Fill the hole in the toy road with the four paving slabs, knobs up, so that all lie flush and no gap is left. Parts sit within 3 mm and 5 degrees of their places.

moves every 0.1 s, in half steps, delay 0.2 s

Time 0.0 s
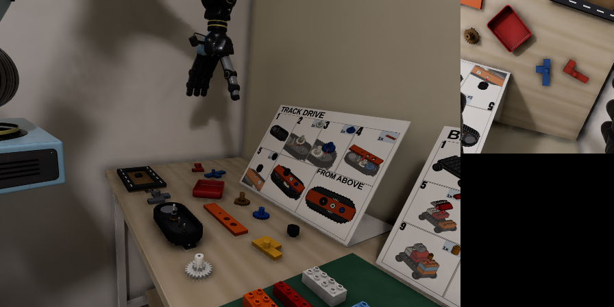C514 R489504475500600500430500571152t500408676i530590678m500590678r470590678e424383394

hold
Ri500503499r500503499
Ri500513494r500513494
Ri500520490r500520490
Ri500528482r500528482
Ri500522485r500522485
Ri500515489r500515489
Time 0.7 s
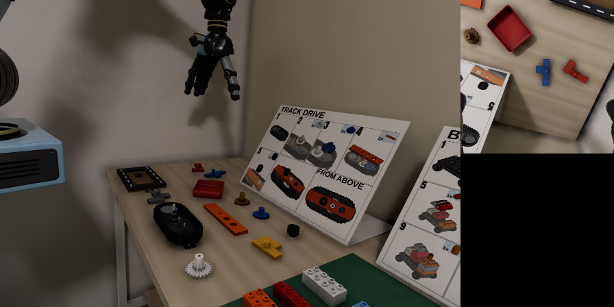C514 R489504475500600500430500571152t500408676i530605672m500590678r470605672e424383394

Ri500508494r500508494
hold
hold
Rt500504500m500497500
Rt500505500m500495500
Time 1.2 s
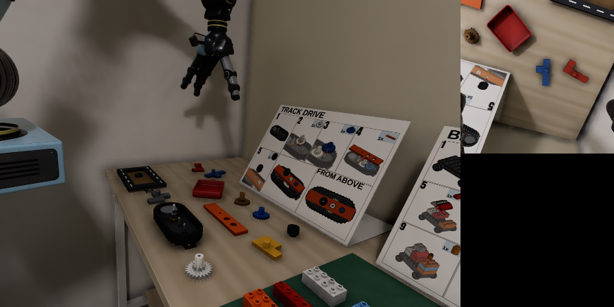C514 R489504475500600500430500571152t500407676i530625657m500590678r470625657e424383394

hold
Rt500502501i500499500m500497501r500499500
Rt500510503i500497503m500485504r500497503
Rt500501500i500500499m500499500r500500499
Rt500506501i500497502m500490502r500497502
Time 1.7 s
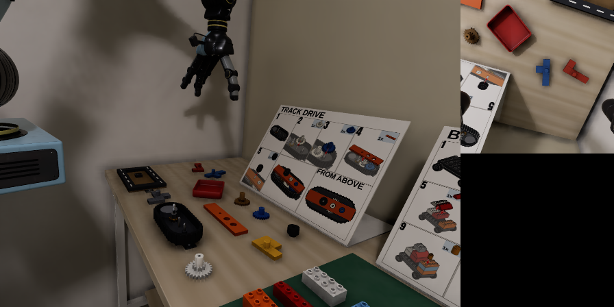C514 R489504475500600500430500571150t500412676i530624657m500585679r470624657e424383394

Rt500496498i500501499m500507497r500501499
R500502500t500500498m500501498
R501504503t500502498m500501497
R500508504t500507499m500495499
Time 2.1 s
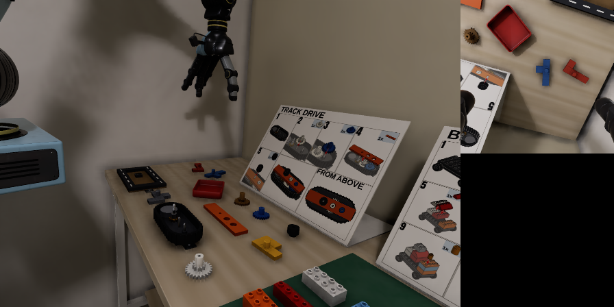C514 R489504475500600500430500571137t500417678i530619662m500577680r470619662e424383394

R500510504i500502498r500502498
R499514506t500507500m500494500
R501518507t500508500m500492500
R502524510t500509500m500490500
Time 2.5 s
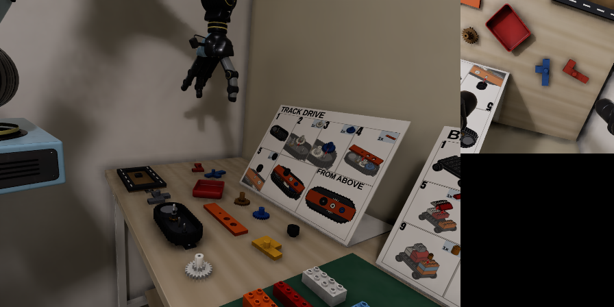C514 R489505476500600500430500571132t500421676i530623658m500576678r470623658e425383394

R501528512t500508500m500489500
R502532514t500507500m500489500
R502536514t500506500m500489500
R503538512t500507500m500488500
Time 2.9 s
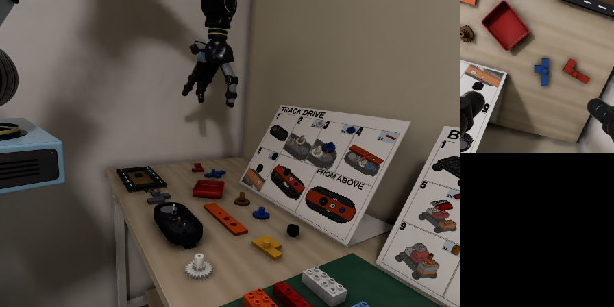C514 R489510478500600500430500571113t500430676i530622660m500566678r470622660e428385397

R501538512t500507500m500488500
R501536512t500508500m500488500
R499538511t500509500m500488500
R499538511t500509500m500488500
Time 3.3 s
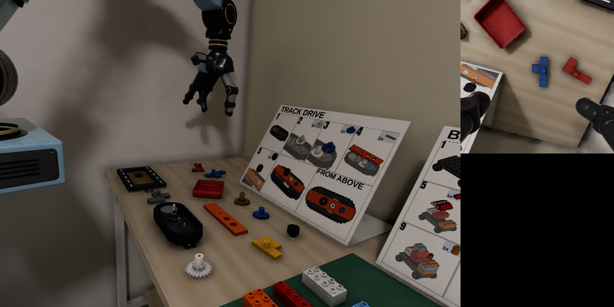C514 R490517480500600500430500571093t500436676i530622660m500552678r470622660e433387400

R500538509t500509500m500488500
R502538510t500509500m500488500
R503540508t500510500m500489500
R501540507t500511500m500495500
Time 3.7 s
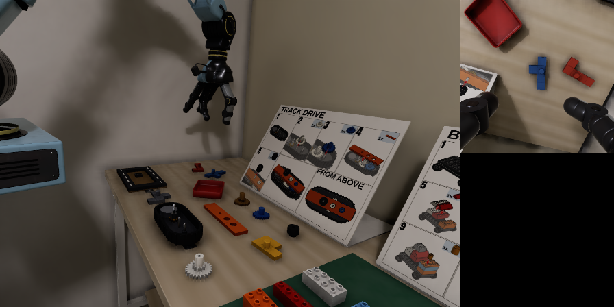C514 R490525483500600500430500571070t500446676i530622660m500539678r470622660e437390403

R501538507t500512500m500496500
R501538507t500512500
R501540507t500512500
R500540504t500503499m500494499
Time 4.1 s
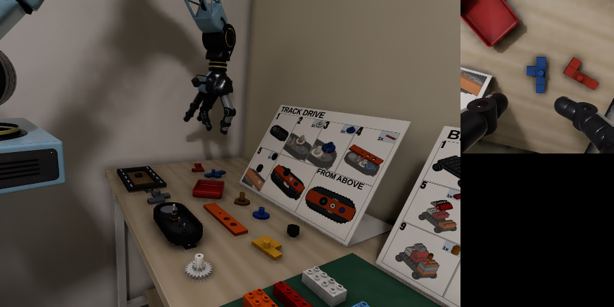C514 R490533484500600500430500572049t500457676i530622660m500529678r470622660e441393407

R500538504t500510497i500499500m500483495r500499500
R498540504t500503499i500503497m500501500r500503497
R501540503m500501500
R501540503t500501501i500505496m500509502r500505496
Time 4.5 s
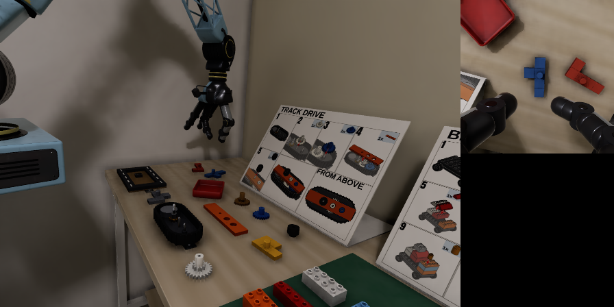C514 R490541485500600500430500571033t500466676i530621660m500523677r470621660e445396410

R499538502i500505496m500505501r500505496
R499538502i500505496r500505496
R499536502i500502498r500502498
R500532500
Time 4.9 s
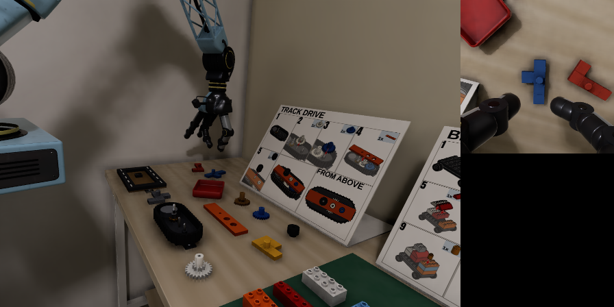C514 R490549486500600500430500571033t500469675i530622659m500526677r470622659e448399414

R500526500
R500522500
R502518501
R500514500
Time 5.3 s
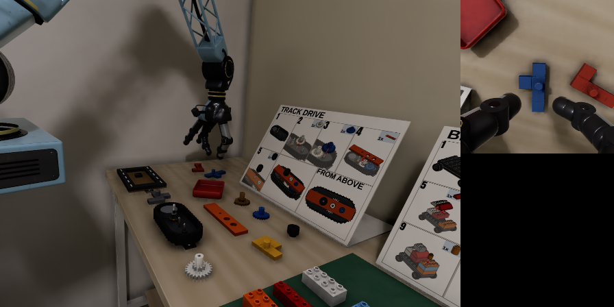C514 R490555486500600500430500571034t500470676i530624657m500527678r470624657e451402417

R498508499
R500504500
R500502500
hold
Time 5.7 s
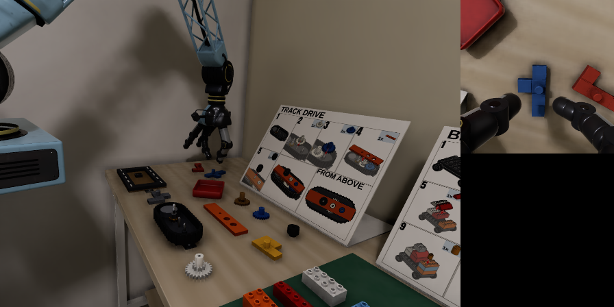C514 R490559486500600500430500571034t500470676i530624657m500527678r470624657e452404418

R500500500
hold
hold
hold
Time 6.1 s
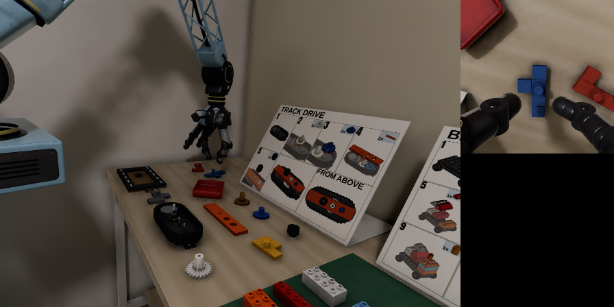C514 R490559486500600500430500571034t500470676i530624657m500527678r470624657e452404418

R500502500t500501500m500499500
R500504500t500504500m500496500
R499510502
R498516504t500504500m500496500
R498524504t500505499i500499501m500493498r500499501
R501528503t500501500i500500499m500500501r500500499
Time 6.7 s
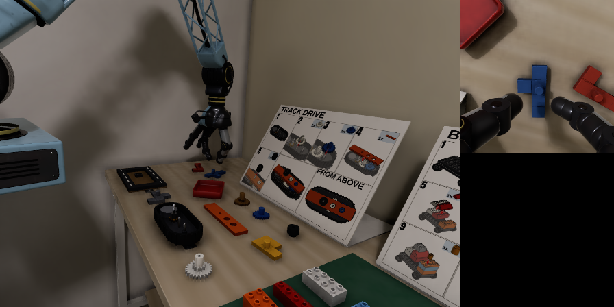C514 R490560486500600500430500571029t500472676i530624657m500525678r470624657e453404419

R501530503t500502499i500499500m500497499r500499500
R499530502t500507498i500495504m500489497r500495504
R500528500t500500501i500501499m500501501r500501499
R501522498i500502499r500502499
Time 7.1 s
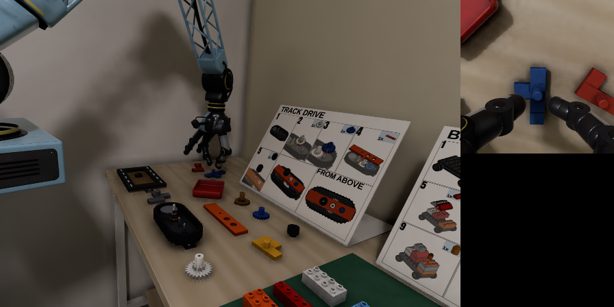C514 R490565487500600500430500571023t500475675i530623658m500522678r470623658e455407421

R501514498m500507502
hold
R500502500t500499500
hold
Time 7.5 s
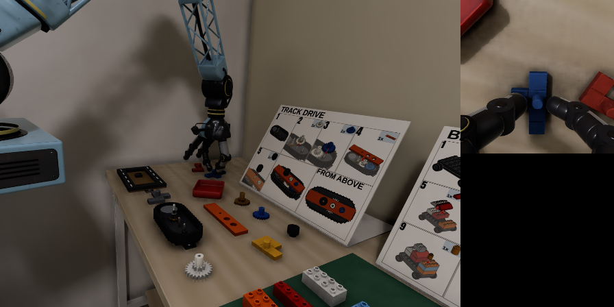C514 R490570487500600500430500571022t500476676i530625657m500521678r470625657e456410424

hold
R499502502t500500501
Rt500503499i500498501m500495498r500498501
Rt500507498i500495504m500490497r500495504
Rt500511496i500493506m500484494r500493506
R500502500t500510496i500492506m500486495r500492506
Rt500508497i500492506m500489496r500492506
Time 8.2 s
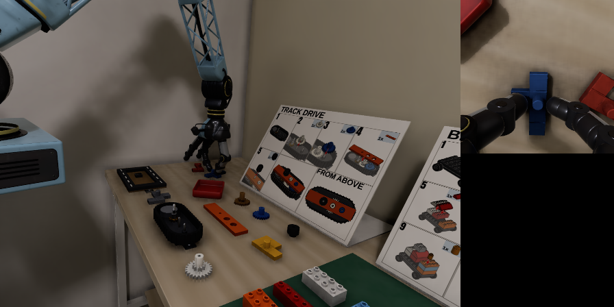C514 R490570487500600500430500571017t500478675i530622659m500518676r470622659e456410424

Ri500492506r500492506
Rt500507498i500492505r500492505
Ri500492505r500492505
Ri500492505r500492505
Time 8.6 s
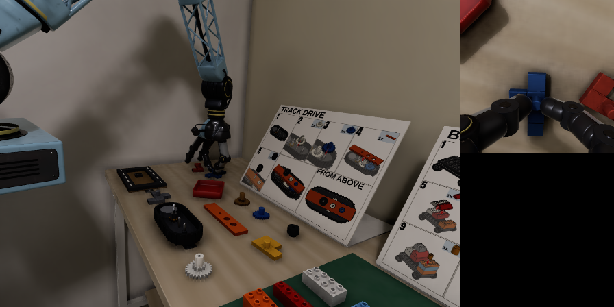C514 R490570487500600500430500571008t500482674i530613666m500513675r470613666e457410424

Rt500508498i500492505m500489497r500492505
Ri500492505r500492505
R500498500i500492504m500489496r500492504
R500496500t500509497m500488495
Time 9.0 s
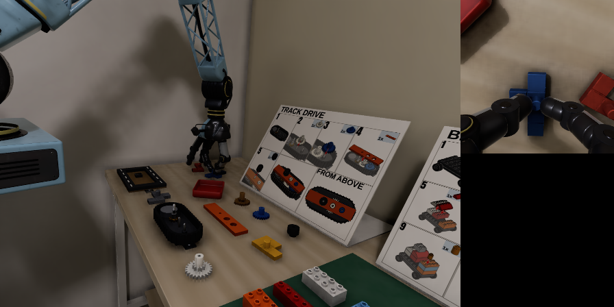C514 R490570487500600500430500571007t500483674i530604672m500513675r470604672e457410424

R499494502
R500490500i500497501m500487495r500497501
R500488500
R501488498
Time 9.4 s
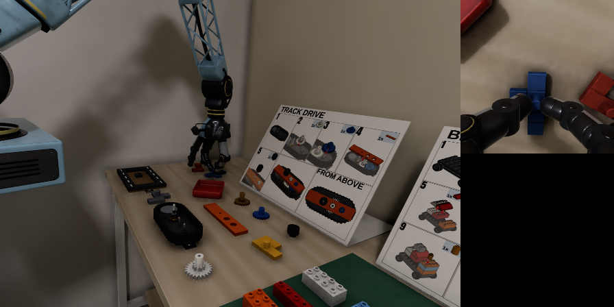C514 R490569487500600500430500571007t500483675i530596676m500513676r470596676e456410424

R500488500
R500490500
hold
hold
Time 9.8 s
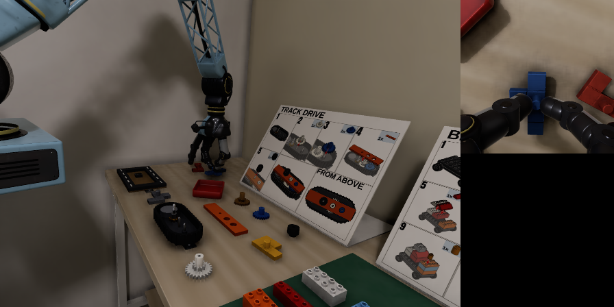C514 R490567487500600500430500571007t500483675i530594676m500513676r470594676e456408423

hold
R501498498m500488495
R501498498500502500500t500508497m500490496
R500496500500506500500t500507498
R497494501500510500500m500491497
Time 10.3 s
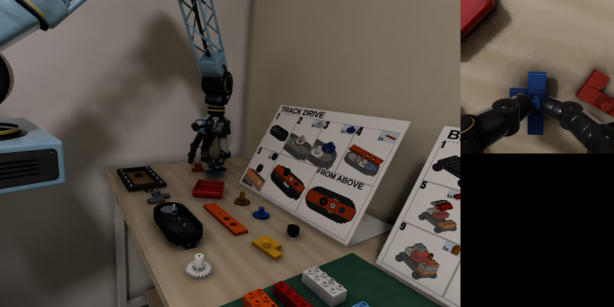C514 R490566487500600500430500571007t500483675i530594676m500513676r470594676e455408422

R496488500500518500500
R492484499500524500500t500506498
R484482497500530500500
R475482497500534500500
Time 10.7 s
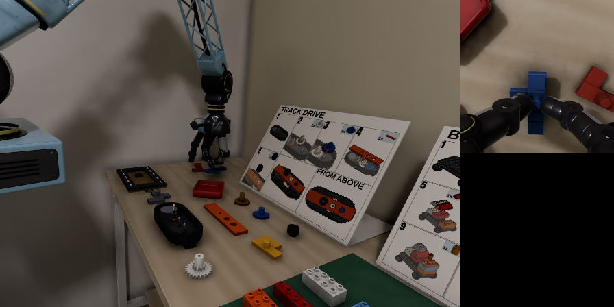C514 R490565487500600500435500576008t500483675i530594676m500514676r470594676e454407422

R468480494500538500500m500491497
R459482493500540500500
R453484492500540500500
R446486493499540502500
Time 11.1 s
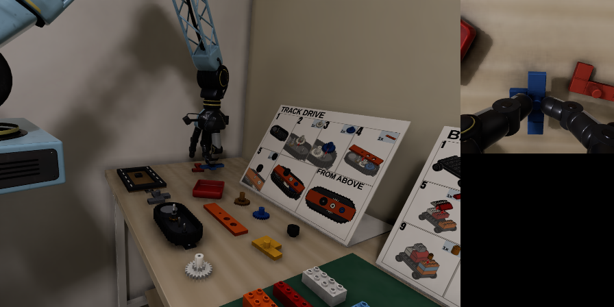C514 R486562487500600500454500589008t500483675i530594676m500514677r470594676e448403423

R442488491499540502500
R441492491497540501500
R439494490498540499500
R438494492500542500500
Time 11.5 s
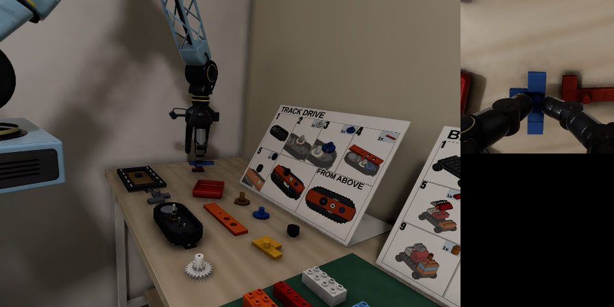C514 R475559485500600500481500598008t500483675i530594676m500514677r470594676e439399423

R437496489500542500500
R436496491500540500500
R436500491499540502500
R436500491499540502500
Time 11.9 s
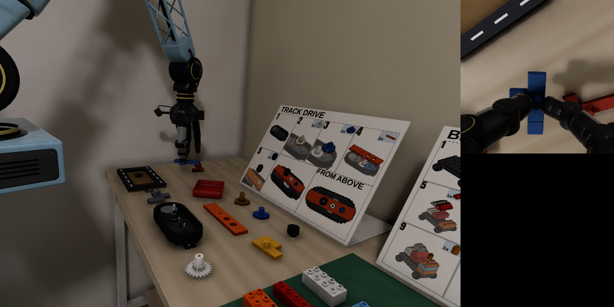C514 R463558483500600500510500599008t500483675i530594676m500514677r470594676e429395424

R437504489499540502500
R438504492500540500500
R440506492500540500500
R444506492500540500500
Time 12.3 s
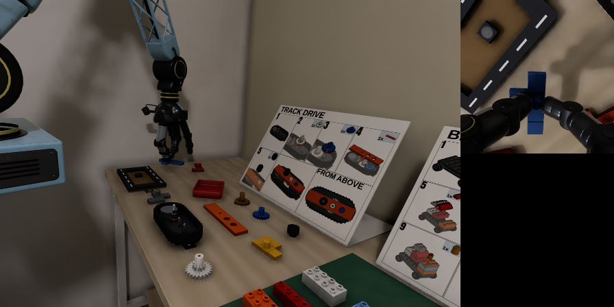C514 R450558481500600500538500593008t500483675i530594676m500514677r470594676e420392425

R449510492500540500500
R453510492500540500500
R461512493500540500500
R469514495499538502500
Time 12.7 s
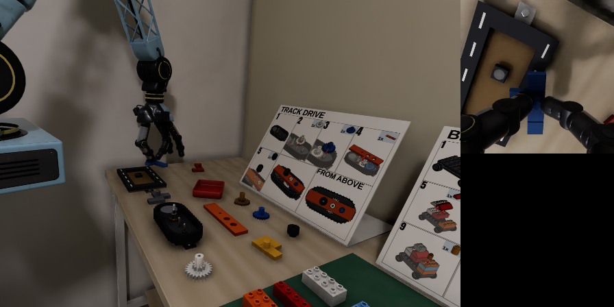C514 R439560479500600500562500578008t500483675i530594676m500514677r470594676e412391427

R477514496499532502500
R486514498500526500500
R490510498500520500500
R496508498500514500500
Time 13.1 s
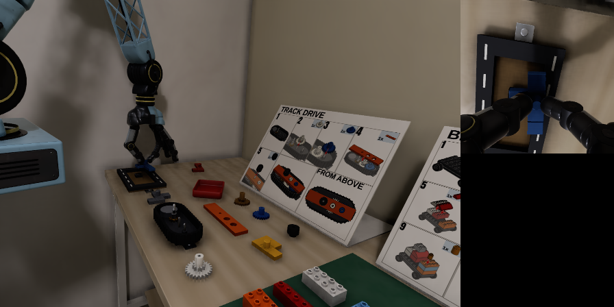C514 R432562478499600500581500559008t500483675i530594676m500514677r470594676e408391429

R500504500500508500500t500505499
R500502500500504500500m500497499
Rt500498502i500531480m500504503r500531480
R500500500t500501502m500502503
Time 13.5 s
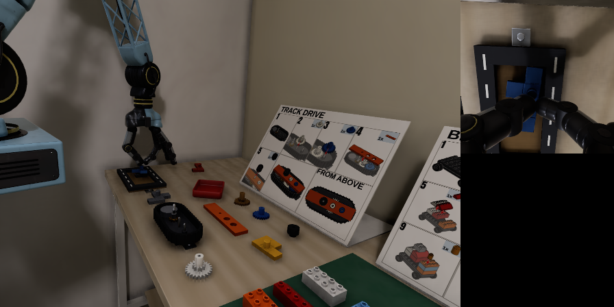C514 R431564478500600500587500550000t500487674i530594676m500507675r470594676e406392431

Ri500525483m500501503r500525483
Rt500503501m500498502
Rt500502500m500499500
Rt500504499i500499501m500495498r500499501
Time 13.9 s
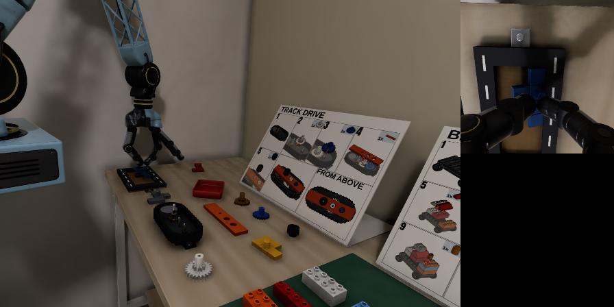C514 R431564478500600500587500549000t500487676i530622659m500510678r470622659e406392431

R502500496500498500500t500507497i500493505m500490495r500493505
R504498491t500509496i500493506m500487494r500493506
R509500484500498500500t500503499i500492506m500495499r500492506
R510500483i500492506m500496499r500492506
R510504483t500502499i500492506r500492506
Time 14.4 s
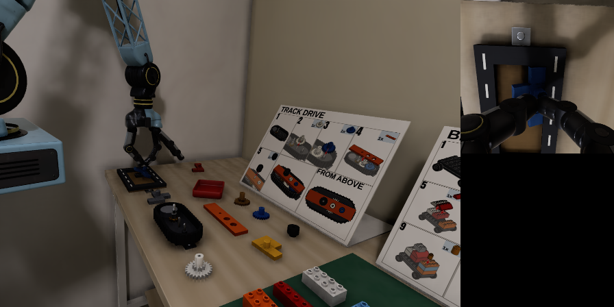C514 R431564478500600500586500550000t500489676i530619661m500508678r470619661e407392431

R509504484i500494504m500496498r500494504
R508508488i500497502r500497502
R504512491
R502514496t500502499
